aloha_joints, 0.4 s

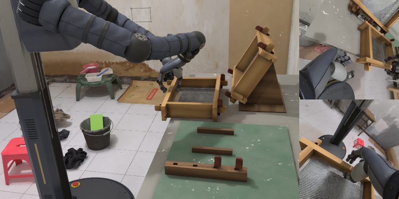R joints 62 6 -78 59 95 -100 -115, 465 -9 881, 0 -1 -100, -98 21 0, 33, tips 15 23 124, 24 71 125, 6 71 125, -10 40 66, -21 39 59. L joints 27 57 -60 86 -57 34 -161, 469 197 844, -24 -90 -37, -86 3 50, 24, tips 15 -27 124, 21 -67 125, 4 -66 125, -13 -67 122, -28 -69 109. Torso joints 772. Camera 472 -1287 1413, -7 91 -41, 100 4 -8
[0.479, 0.992, -1.046, 1.500, -1.003, 0.594, -2.809, 0.25, 0.015, -0.027, 0.124, 0.021, -0.067, 0.125, 0.004, -0.066, 0.125, -0.013, -0.067, 0.122, -0.028, -0.069, 0.109, 1.089, 0.109, -1.359, 1.026, 1.652, -1.751, -2.015, 0.35, 0.015, 0.023, 0.124, 0.024, 0.071, 0.125, 0.006, 0.071, 0.125, -0.010, 0.040, 0.066, -0.021, 0.039, 0.059, 0.772]

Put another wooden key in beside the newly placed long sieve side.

[0.479, 0.992, -1.046, 1.500, -1.004, 0.594, -2.809, 0.25, 0.015, -0.027, 0.124, 0.021, -0.067, 0.125, 0.004, -0.066, 0.125, -0.013, -0.067, 0.122, -0.028, -0.069, 0.109, 1.125, 0.238, -1.289, 1.189, 1.731, -1.738, -1.804, 0.35, 0.015, 0.023, 0.124, 0.024, 0.072, 0.126, 0.006, 0.072, 0.125, -0.010, 0.040, 0.066, -0.021, 0.039, 0.060, 0.772]
